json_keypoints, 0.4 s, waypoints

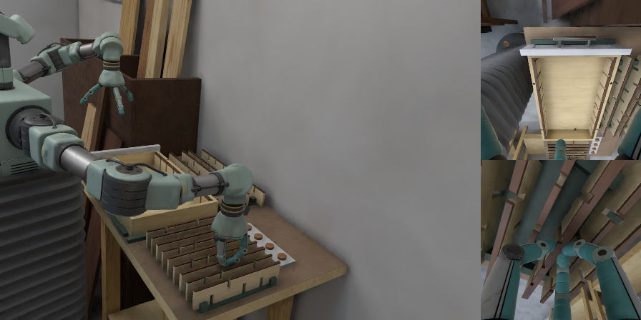R 329 -633 60, 0 0 -100, -22 -98 0, 5, tips 0 -16 146, 7 6 143, -3 6 145. L 454 150 266, 0 0 -100, 95 30 1, 142, tips 0 109 127, 95 -55 129, -95 -55 129. Base. Camera -367 -1246 715, 70 61 -37, 68 -72 11
{"right": {"points": [328.3, -633.3, 179.6, 331.4, -620.6, 59.6, 325.9, -645.3, 59.6], "thumb": [0.0, -15.9, 145.7], "index": [7.0, 6.2, 142.6], "middle": [-3.3, 5.8, 144.6]}, "left": {"points": [453.9, 149.3, 385.5, 531.8, 173.6, 266.0, 377.1, 125.5, 265.1], "thumb": [0.0, 109.2, 127.0], "index": [94.9, -54.9, 129.0], "middle": [-94.9, -54.8, 129.0]}, "base": [0.0, 0.0, 0.000]}

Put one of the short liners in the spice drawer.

{"right": {"points": [327.9, -633.3, 185.3, 332.5, -614.6, 65.4, 324.9, -651.4, 65.2], "thumb": [0.0, 9.5, 129.7], "index": [-14.8, -8.6, 124.2], "middle": [18.7, -14.2, 122.6]}, "left": {"points": [453.6, 149.6, 385.6, 531.6, 173.9, 266.1, 376.8, 125.8, 265.2], "thumb": [0.0, 109.3, 126.9], "index": [95.7, -55.5, 128.0], "middle": [-95.7, -55.4, 128.0]}}
